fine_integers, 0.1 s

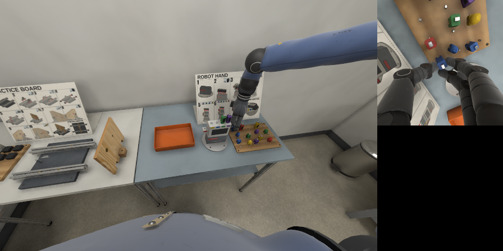R 646 -211 54, -12 3 -99, -96 23 12, 6, tips 0 -15 176, 15 20 178, -15 6 176. Base. Camera 134 2 613, 65 6 -75, 9 -100 0
64612,-21112,5358,18968,-24046,-1532,570,0,-1531,17569,1517,2006,17824,-1517,573,17594,0,0,0

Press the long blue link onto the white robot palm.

64607,-21066,6532,18967,-24046,-1531,0,0,-891,17316,1517,990,17515,-1517,247,17542,6,1,-2
